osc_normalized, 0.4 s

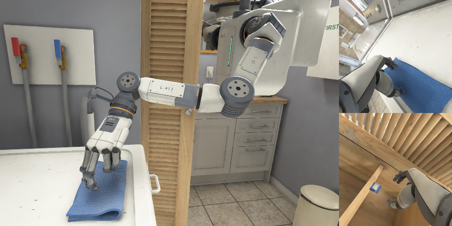R 399 -345 1170, 99 -3 -12, 3 100 -1, 59, tips 15 10 124, 24 84 126, 6 83 125, -10 40 66, -22 39 59. L 531 336 983, 0 1 -100, -50 -87 -1, 66, tips 15 -6 124, 24 -87 125, 6 -88 126, -10 -40 66, -22 -39 59. Camera 471 789 1256, -19 -95 -26, -98 19 4

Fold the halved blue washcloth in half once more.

[0.000, 0.000, 0.000, 0.000, 0.000, 0.000, -0.23, 0.000, 0.000, 0.000, 0.000, 0.000, 0.000, 0.000, 0.000, 0.000, 0.000, 0.000, 0.000, 0.000, 0.000, 0.000, 0.059, -0.124, -0.063, 0.014, 0.004, 0.041, -0.37, 0.000, 0.000, 0.000, 0.000, 0.000, 0.000, 0.000, 0.000, 0.000, 0.000, 0.000, 0.000, 0.000, 0.000, 0.000]
